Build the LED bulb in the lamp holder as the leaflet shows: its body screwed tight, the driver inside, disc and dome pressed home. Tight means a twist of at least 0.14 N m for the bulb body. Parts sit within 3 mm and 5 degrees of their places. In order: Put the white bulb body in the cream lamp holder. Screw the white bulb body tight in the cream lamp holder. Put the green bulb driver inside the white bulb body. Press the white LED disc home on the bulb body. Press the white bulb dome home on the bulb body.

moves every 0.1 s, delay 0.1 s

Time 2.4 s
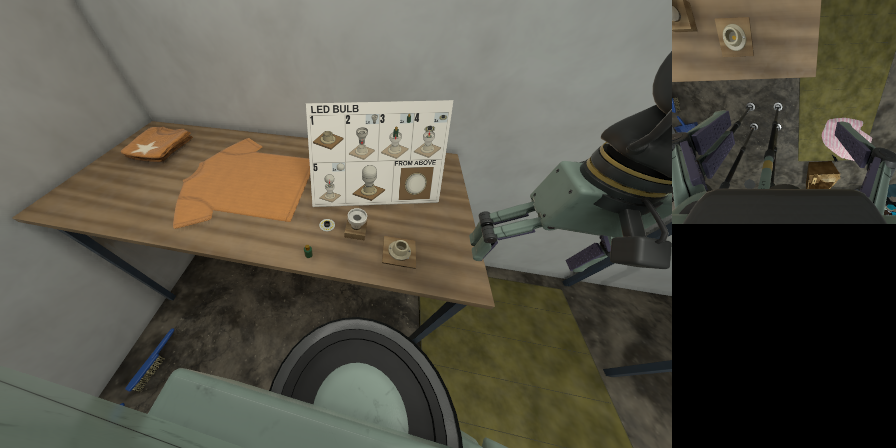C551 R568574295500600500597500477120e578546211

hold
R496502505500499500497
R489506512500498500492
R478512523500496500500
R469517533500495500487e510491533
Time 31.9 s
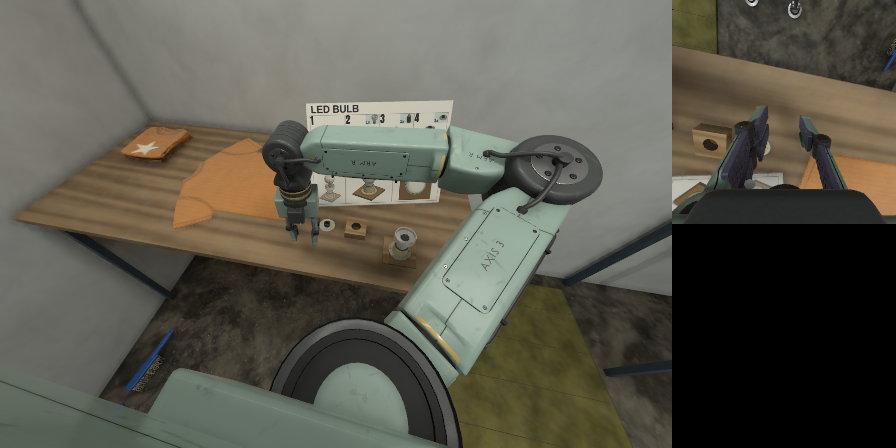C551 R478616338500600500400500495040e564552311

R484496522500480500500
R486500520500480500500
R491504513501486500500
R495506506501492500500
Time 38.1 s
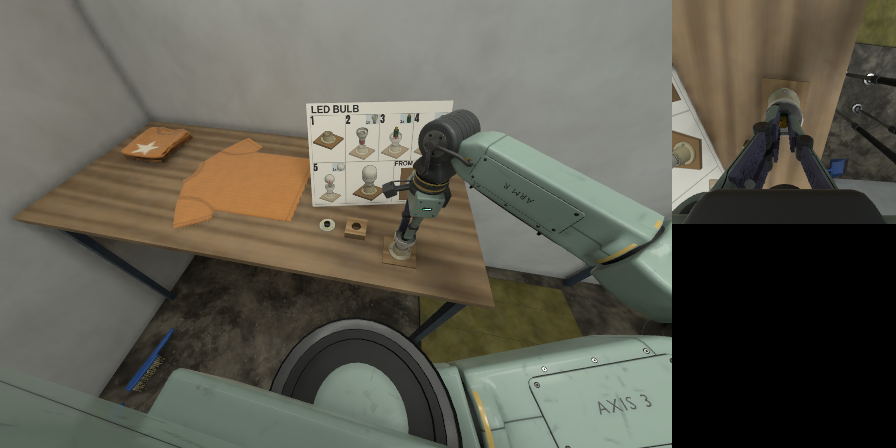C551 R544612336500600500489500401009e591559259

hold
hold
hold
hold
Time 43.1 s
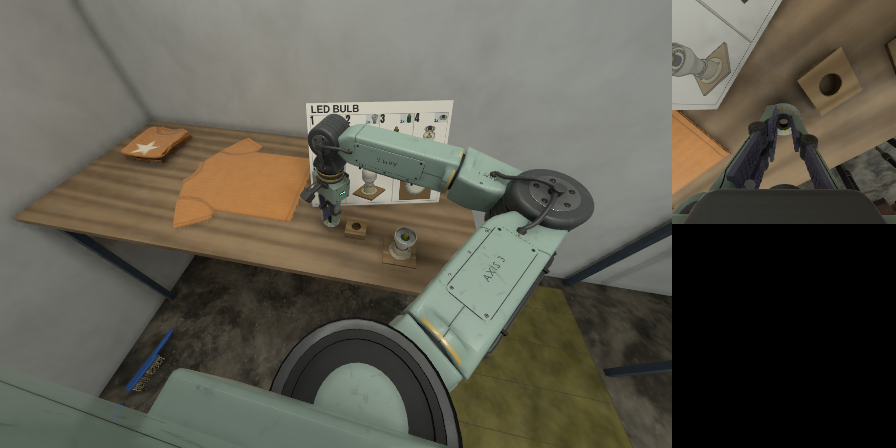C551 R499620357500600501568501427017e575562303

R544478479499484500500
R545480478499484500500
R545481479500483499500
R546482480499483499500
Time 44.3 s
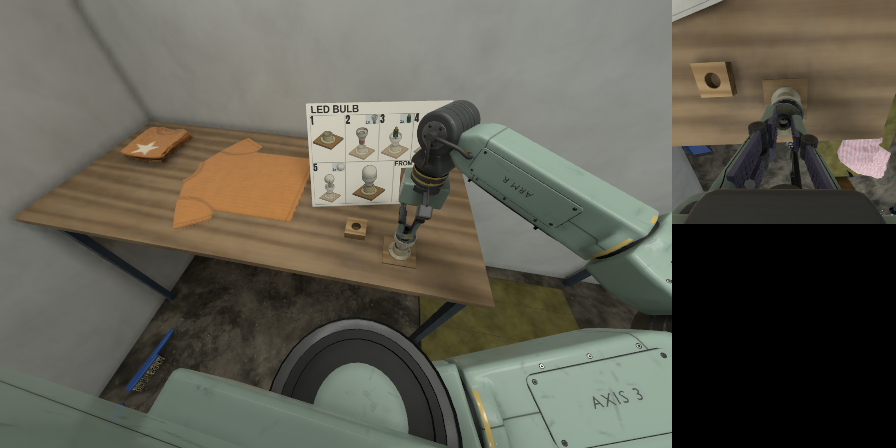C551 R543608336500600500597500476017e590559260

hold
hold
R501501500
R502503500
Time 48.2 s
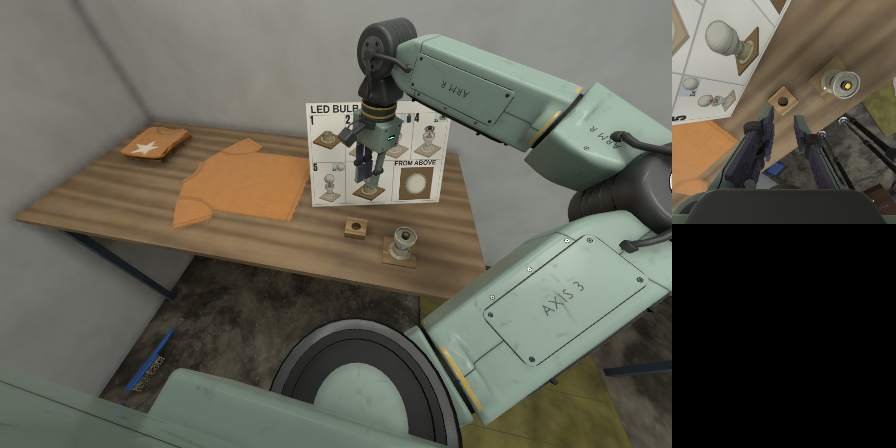C551 R514585361500600499549499413027e570539296

R462478533501527500500
R461477533501528500503e460488535
R460476532501528500500e458488531
R460477533501528500503
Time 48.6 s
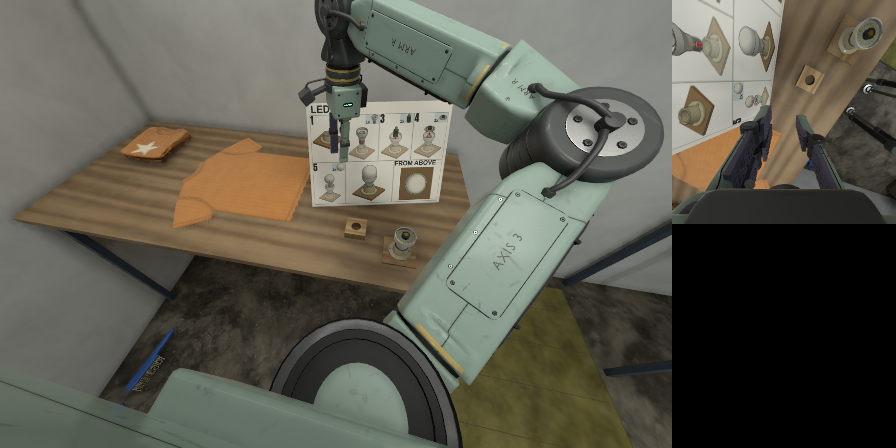C551 R498575374500600499512499401033e555535311

R462477534501528500500e452493530
R462477536501528500503e449499530
R461477535501528500500e443498527
R462478532501526500500
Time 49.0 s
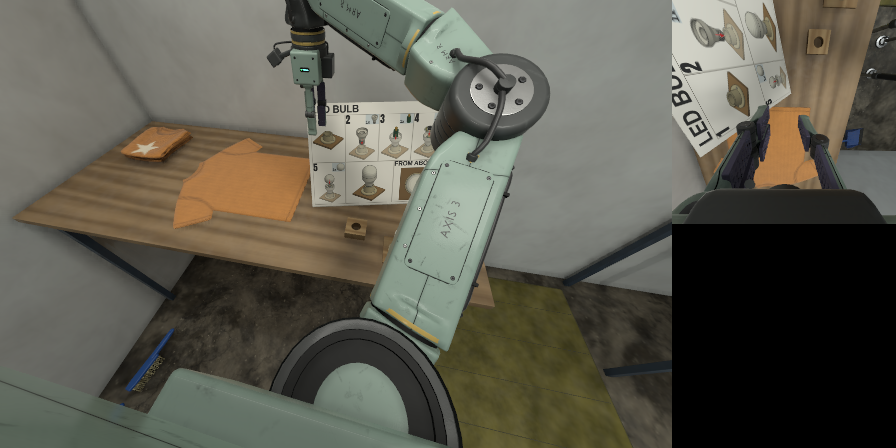C551 R482566388500600499473499404038e532534323

R468481525501522500500
R476486519501517500500
R488493511501509499500
R496498504501503499504
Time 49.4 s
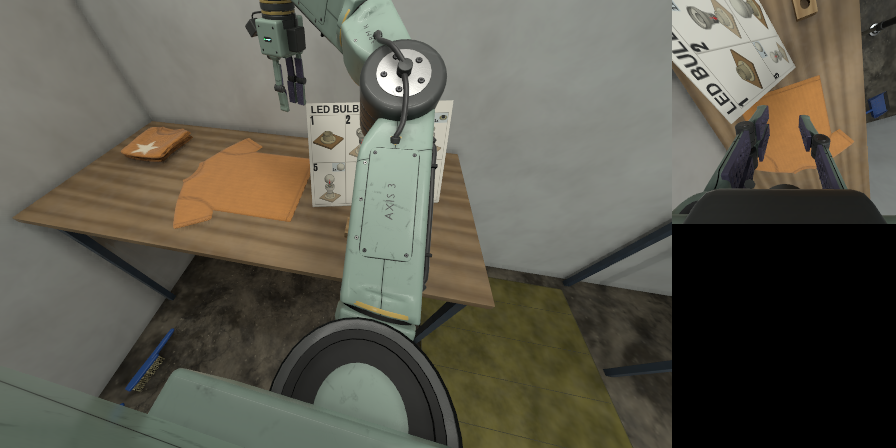C551 R470559397500600499447499415038e514532328

R501500501501500500500
R501501500
R501501500501500500497
hold
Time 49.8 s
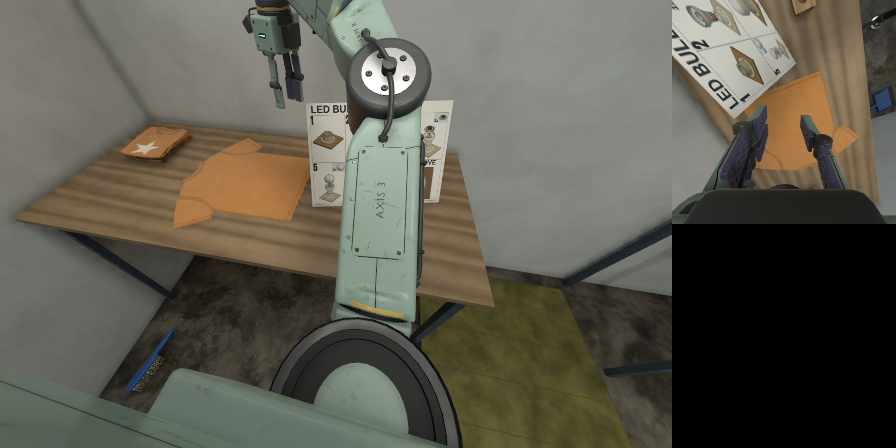C551 R470559398500600500446500416042e515532327

R500500500500500500500
hold
hold
hold
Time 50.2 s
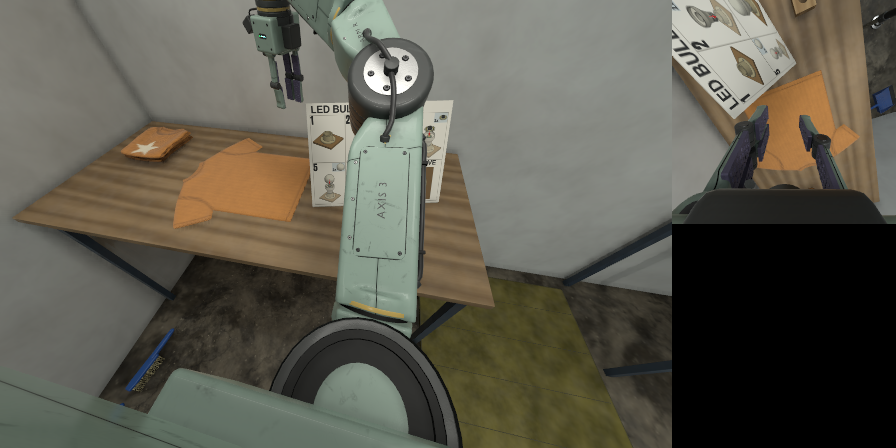C551 R470559398500600500446500416039e515532327

B500499501
B501497502
B501495503
B501492504
B502490506
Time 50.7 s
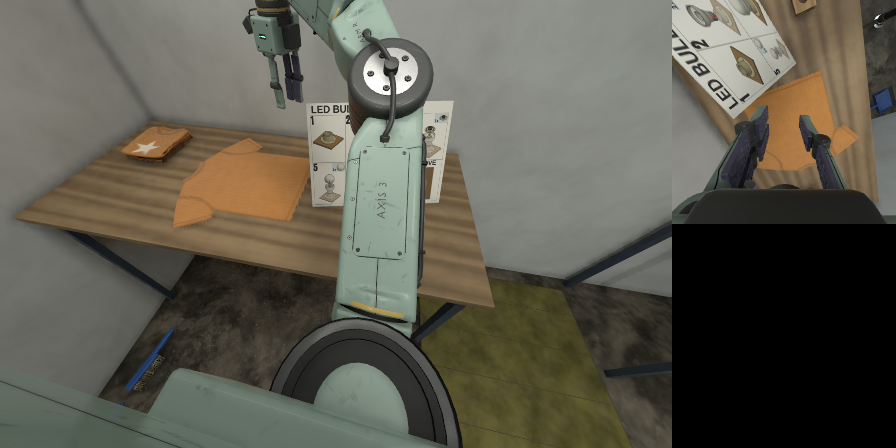C551 R470559398500600500446500416039e515532327

B502488507
B503486509
B503483510
B504481511
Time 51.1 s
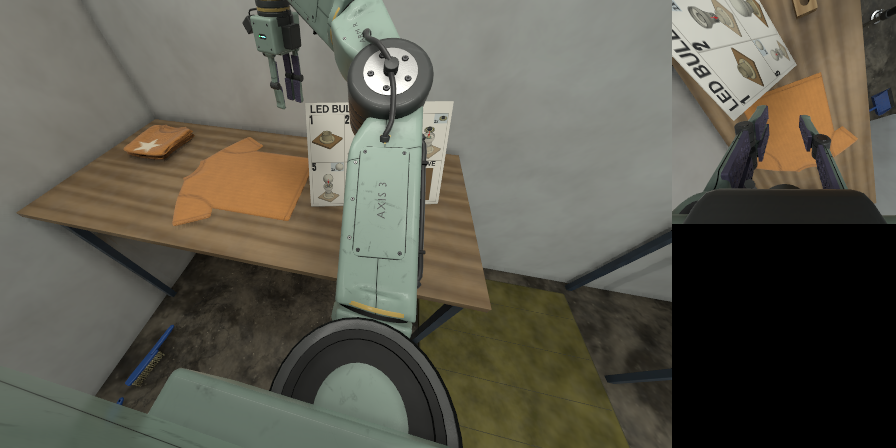C551 R470559398500600500446500416039e515532327

B504479512
B504477514
B504475515
B505473516
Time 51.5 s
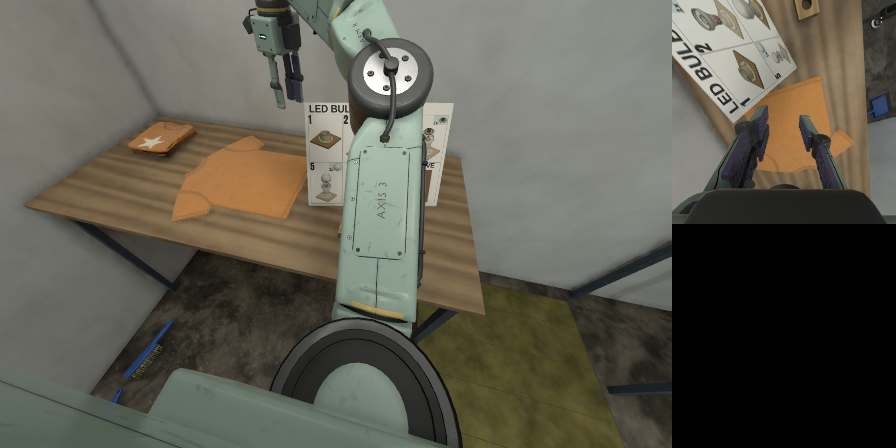C551 R470559398500600500446500416039e515532327

B506471517
B506470518
B506468519
B507466520
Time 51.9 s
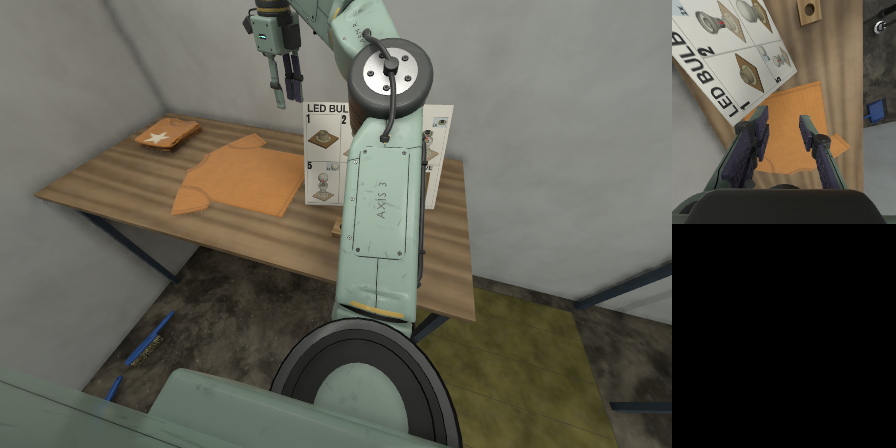C551 R470559398500600500446500416039e515532327

B507464522
B507463523
B508462523
B508460524
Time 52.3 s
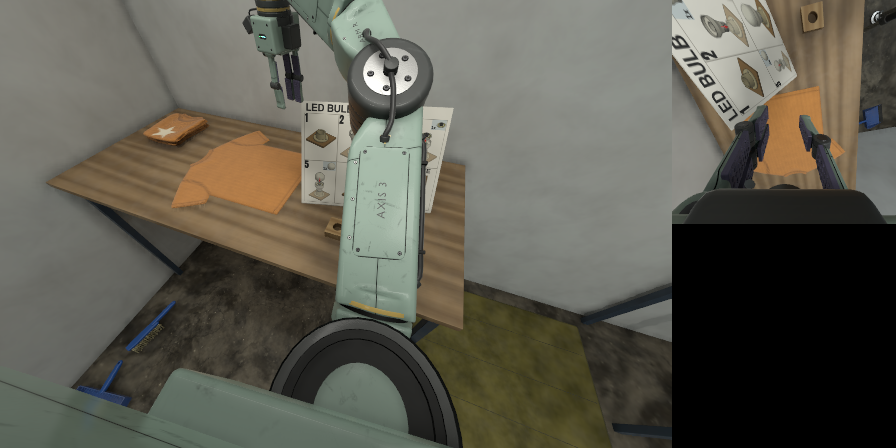C551 R470559398500600500446500416039e516532328

B508458525
B508457526
B509457526
B509456526
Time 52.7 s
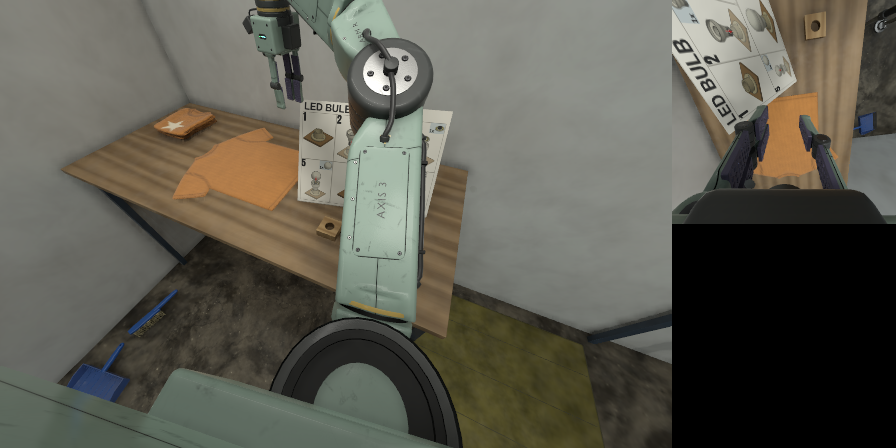C551 R470559398500600500446500416039e515532328

B509455527
B510453528
B510453528
B510452529
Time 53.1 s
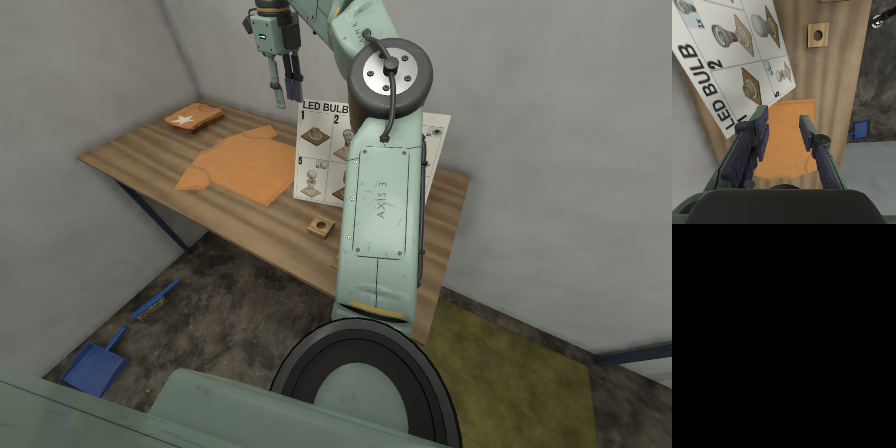C551 R470559398500600500446500416039e516532328

B510452529
B510452529
B510452529
B510451529
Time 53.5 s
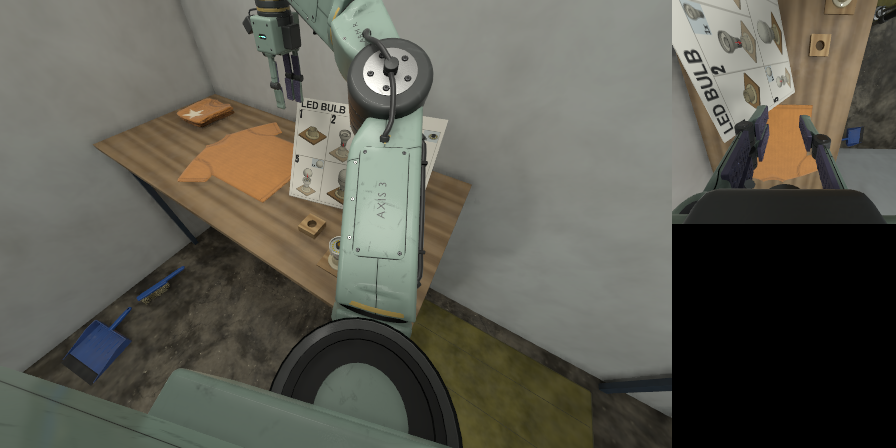C551 R470559398500600500446500416039e516532328

B510450529
B509451529
B510452529
B510452530
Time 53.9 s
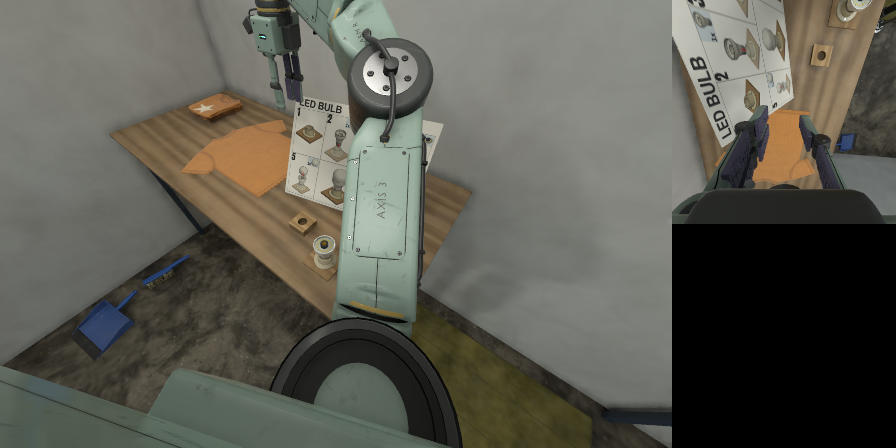C551 R470559398500600500446500416039e516532328

B510452529
B510451529
B509453528
B509454528
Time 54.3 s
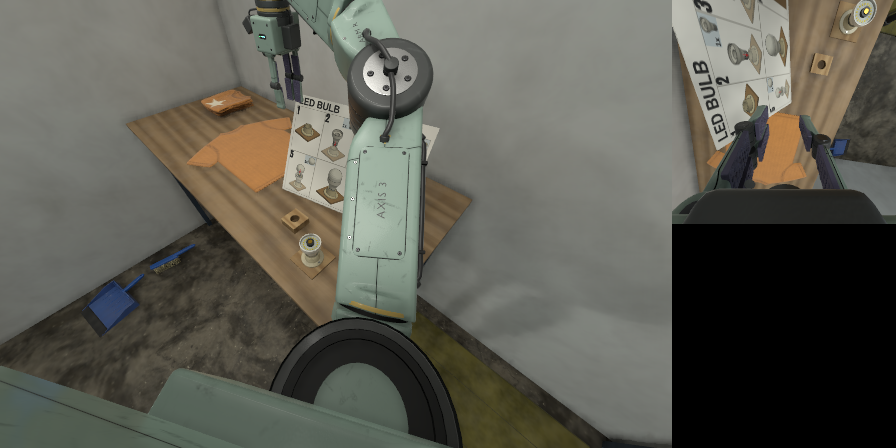C551 R470559398500600500446500416039e515532328

B509454528
B510454527
B509456526
B509457525
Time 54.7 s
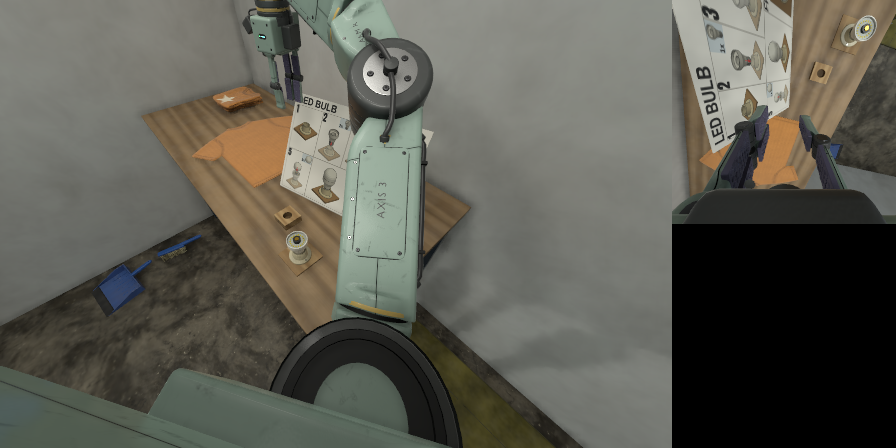C551 R470559398500600500446500416039e515532328

B508459525
B508460524
B508461524
B507462522
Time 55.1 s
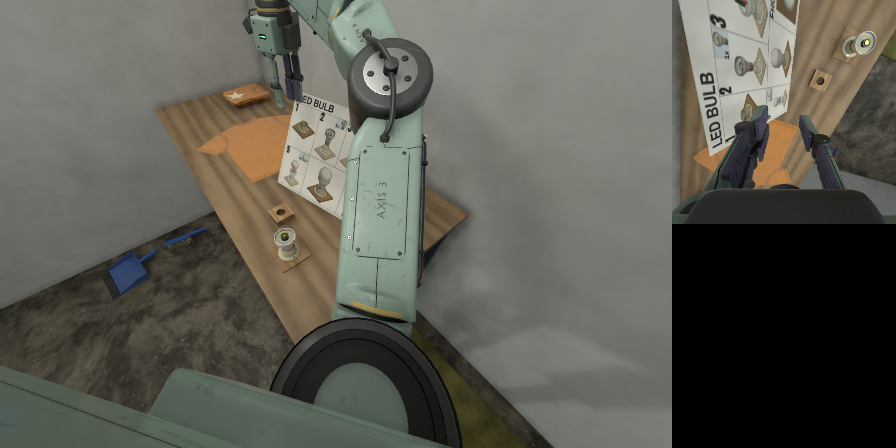C551 R470559398500600500446500416039e515532328

B507463522
B507465521
B507467520
B506469519
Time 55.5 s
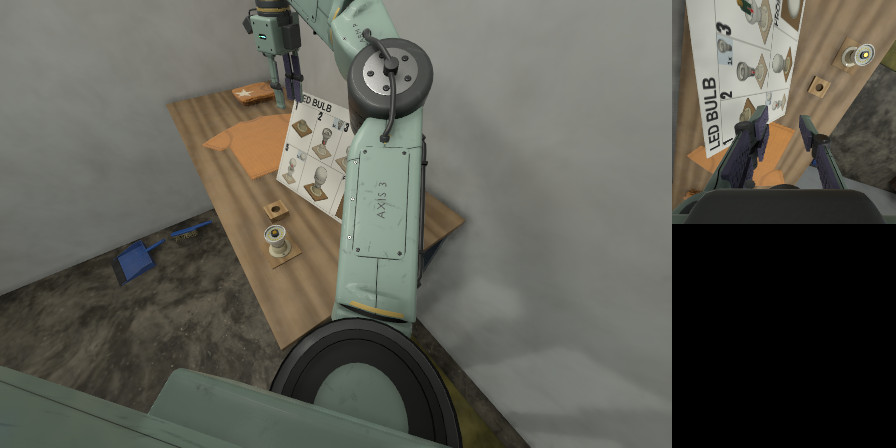C551 R470559398500600500446500416039e515532328

B505470518
B505472517
B505474515
B505476514
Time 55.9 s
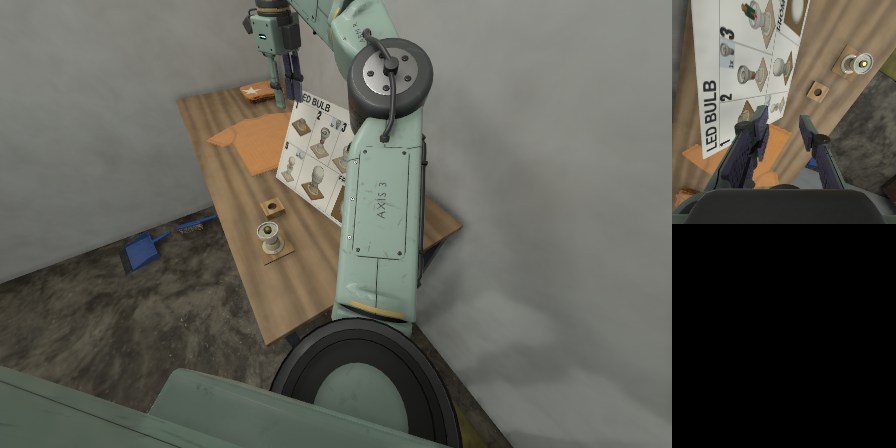C551 R470559398500600500446500416039e515532328

B504478513
B504480512
B503483511
B503484510
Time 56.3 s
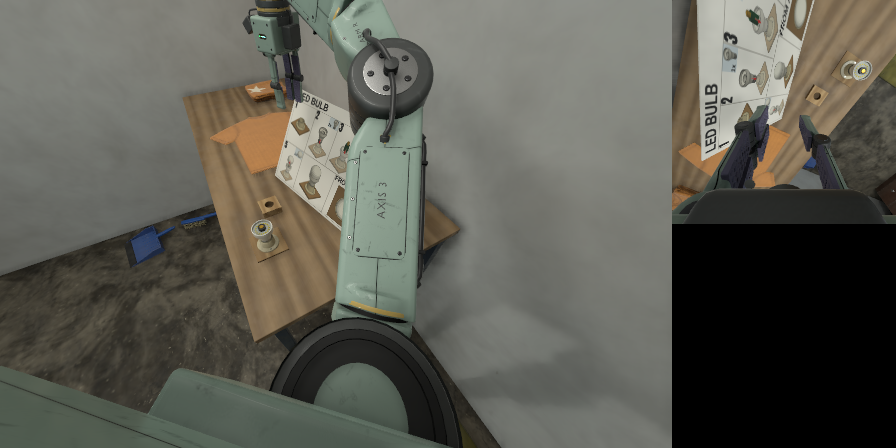C551 R470559398500600500446500416039e515532327

B502487508
B502489506
B502491505
B502493504
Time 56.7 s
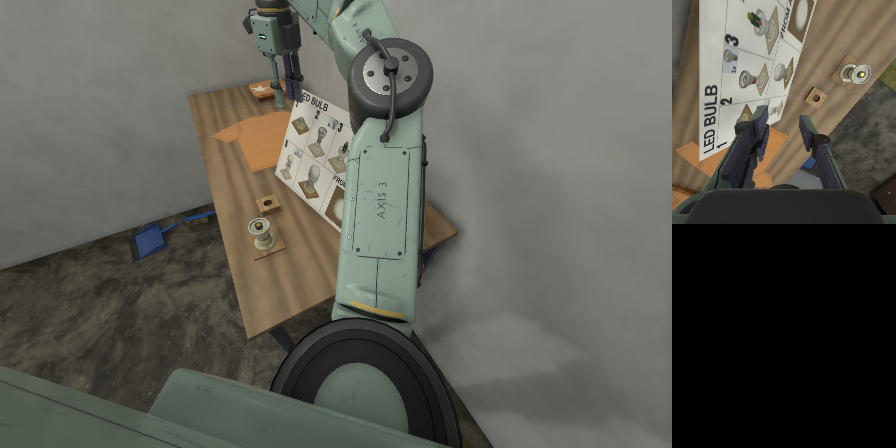C551 R470559398500600500446500416039e515532327

B501496503
hold
hold
hold
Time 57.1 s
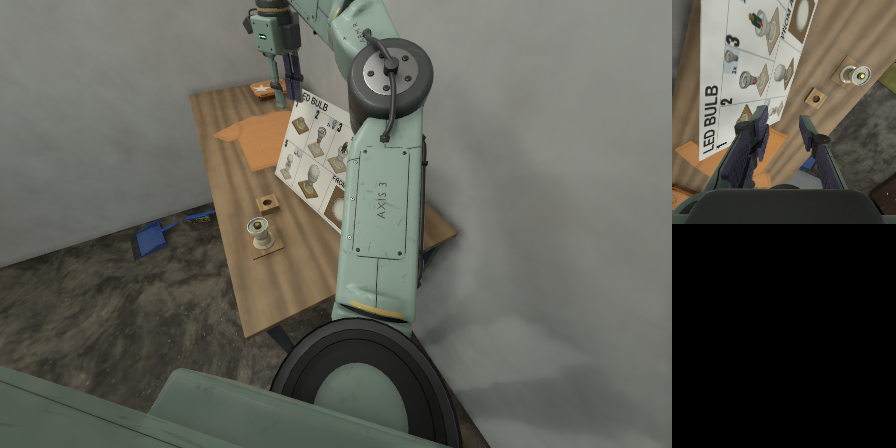C551 R470559398500600500446500416039e515532327

hold
R511500500500496500503
R524500500500491499510
R541500501499486499500
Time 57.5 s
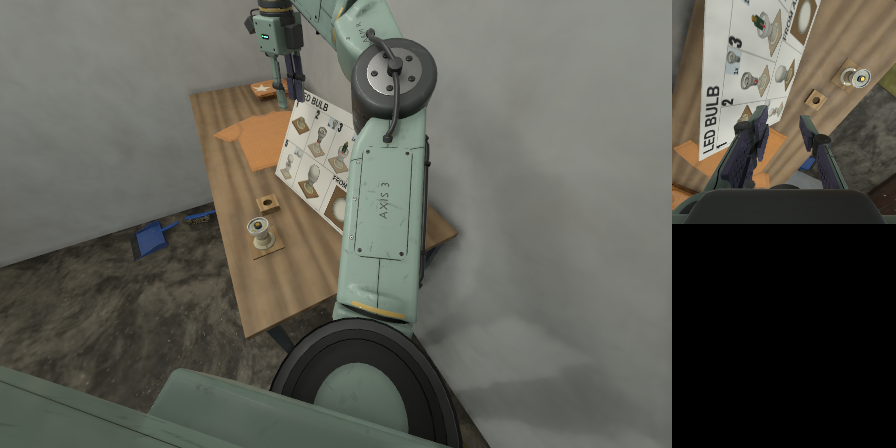C551 R474559398501600500451500413046e518532327

R551499501499482499509
R556500501499480499500
R559501500499479498509
R558501499499480498500
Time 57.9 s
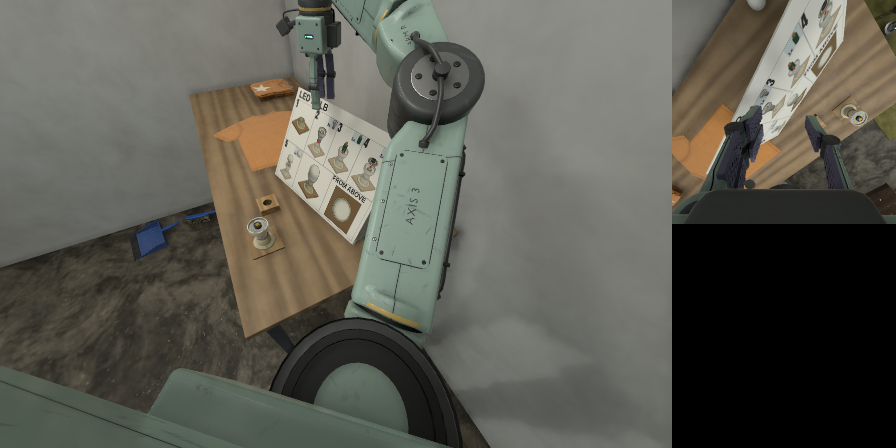C551 R496559398502600499476500403058e531533323

R556500498500480498509
R556499498500480498500
R557499498500479498509
R556500499500480498500
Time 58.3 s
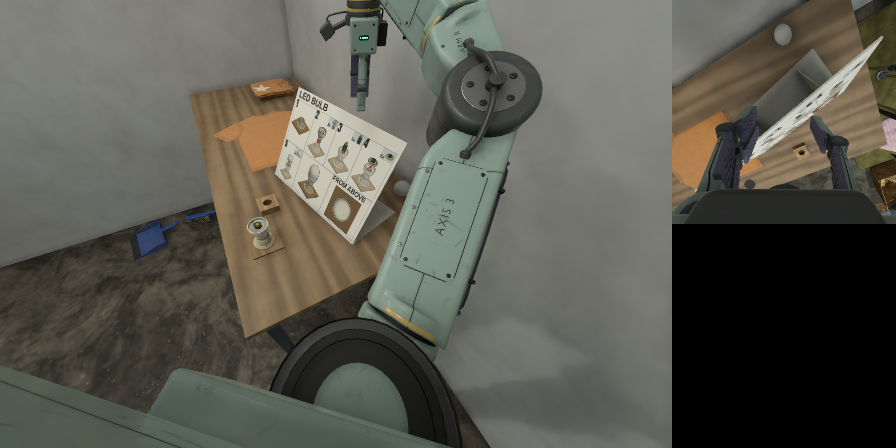C551 R519559397505600501505500400070e542534318

R556501500500480498509
R554506501500481498500
R551513502500482498506
R545524501501484498500
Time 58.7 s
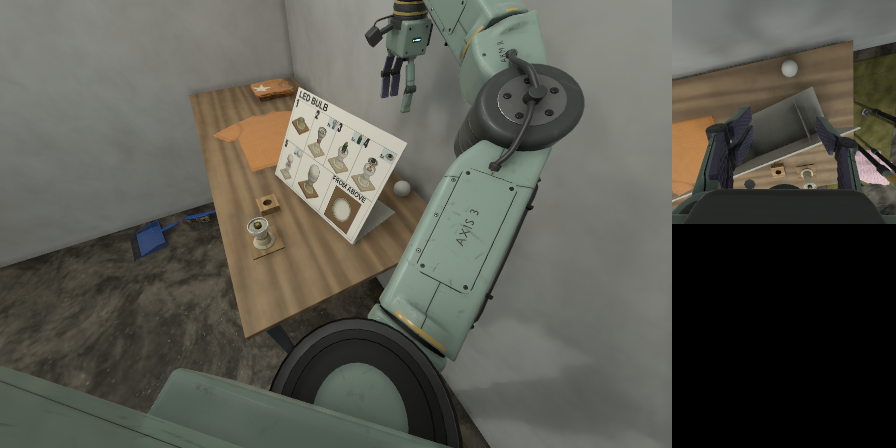C551 R542561397507600502532500405082e551536314

R535534500501487499500
R523543500500491499500
R511548501500496499500
R504550501
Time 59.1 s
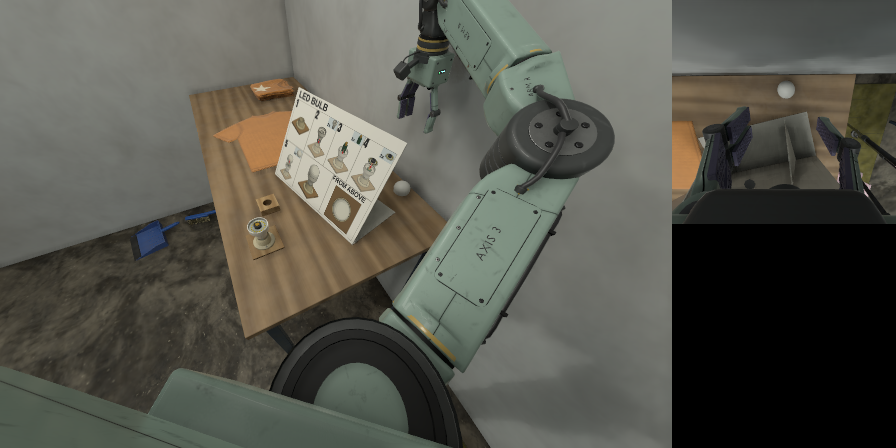C551 R552578398508600504545500411083e561544310

R502550501500500500500
R502551501
R501550502
R501549500
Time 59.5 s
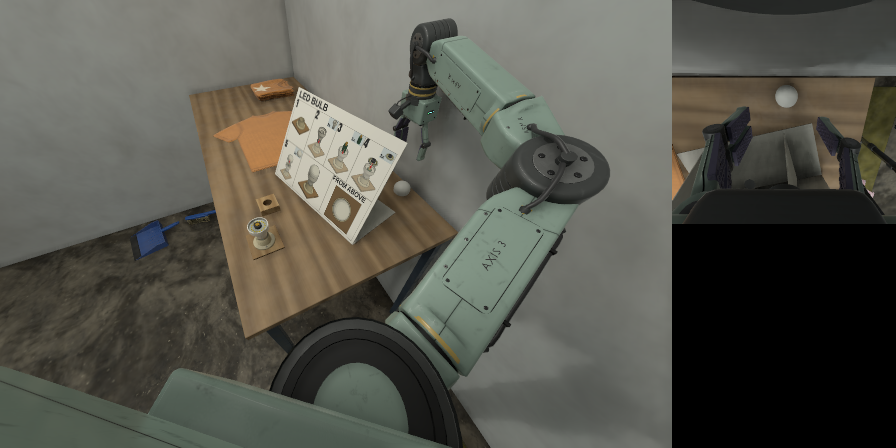C551 R553598398508600504545500411083e567553309

R501548499
R502542499
R501533500
R500523501
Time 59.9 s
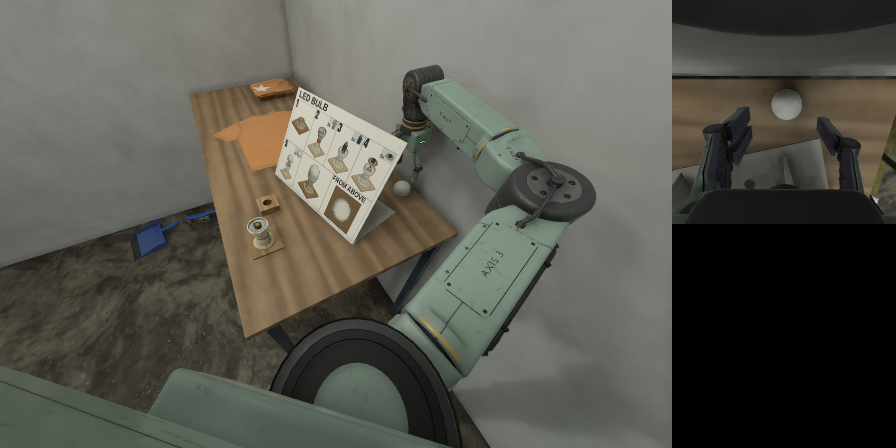C551 R554616398508600504545500410083e570562308

R500515501
hold
R500502500
hold
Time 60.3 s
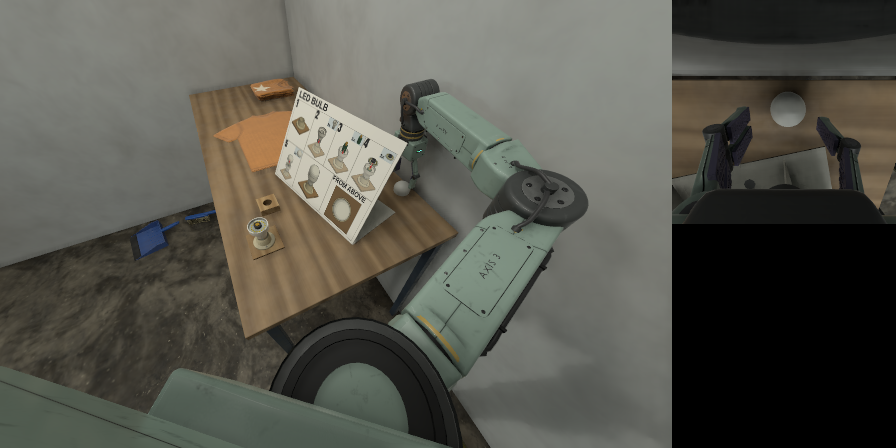C551 R554620398508600504545500411083e571564308

hold
R502504499
R504509498500500500491
R505517498
R504520499500500500488
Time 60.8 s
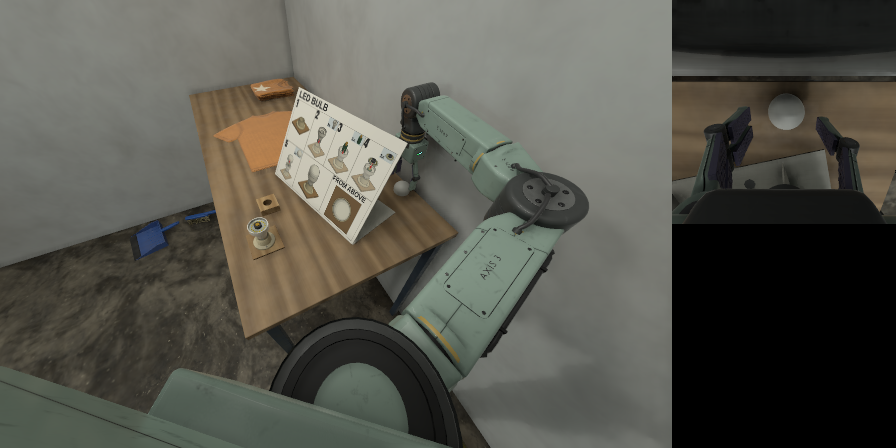C551 R555623398508600504545500411075e571565308

R502519500
R501514500
R500508499
hold
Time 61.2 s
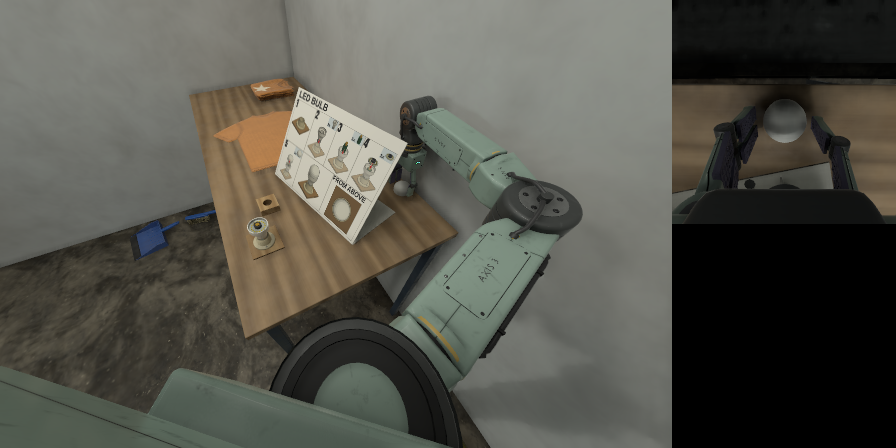C551 R556630397508600504545500411069e572568307

R500500500
R500500500500500500460
R500500500500500500460
R500500500500500500460
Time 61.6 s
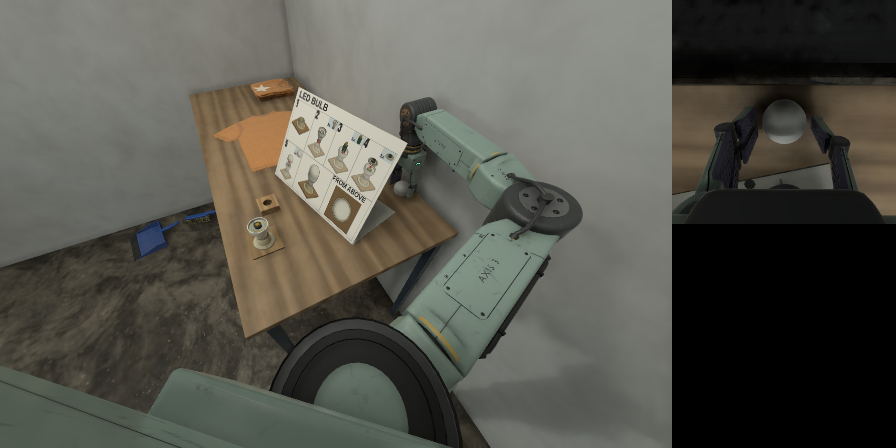C551 R556630397508600504545500410064e572568307

R500500500500500500460
R500500500500500500460
R500500500500500500490
R500500500500500500490
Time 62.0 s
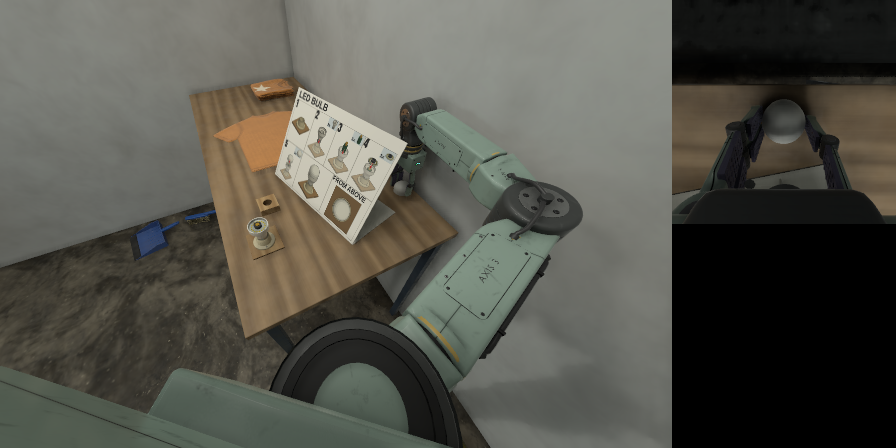C551 R556630397508600504545500410052e572568307

R500500500500500500490
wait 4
R500495498
R502488494
R507482482
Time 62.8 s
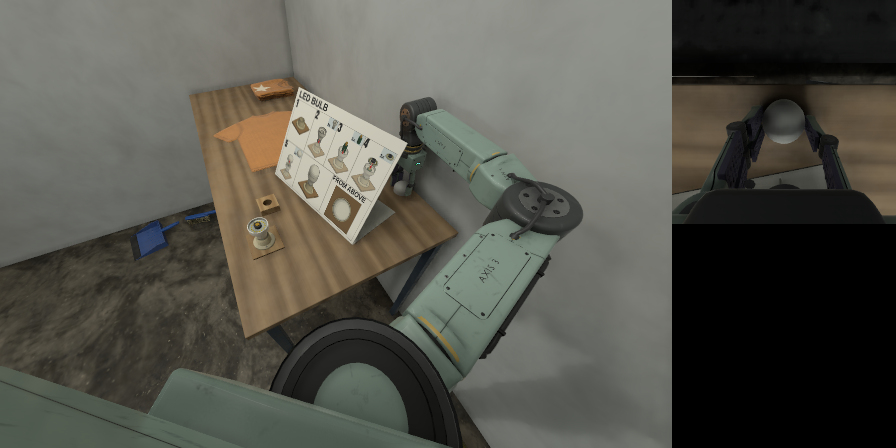C551 R556628397508600504545500410052e573567306

R512480470
R517481459
R520483451
R518486447
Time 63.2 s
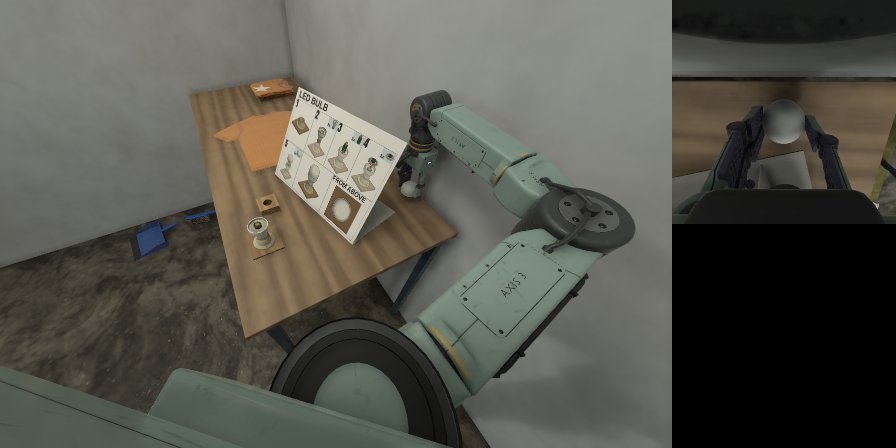C551 R561621384508600505545500411052e582562291

R513485445
R502485445
R491485446
R480486449
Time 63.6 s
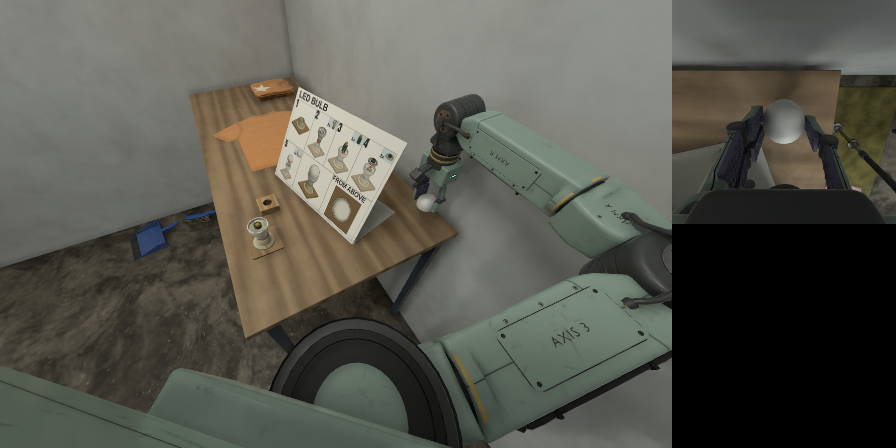C551 R564614361508600505545501411052e588558270

R472486452
R464487454
R460488459
R455490465
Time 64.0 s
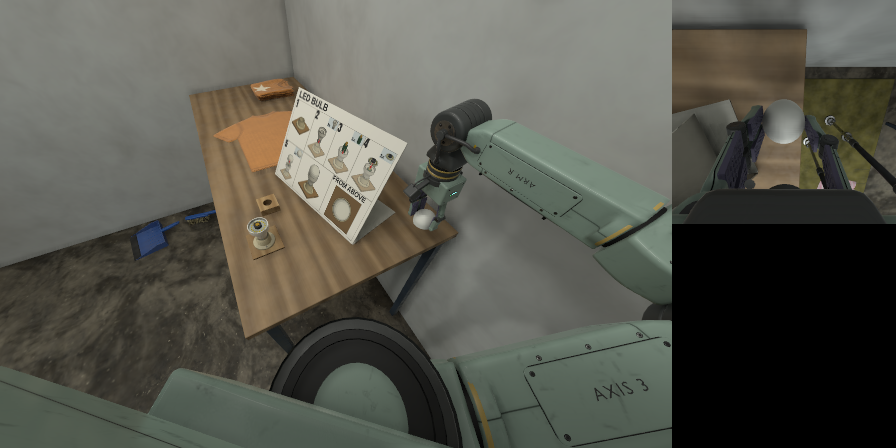C551 R552609342509600505545500411052e589553258

R451492473
R446493481
R443494488
R441496497
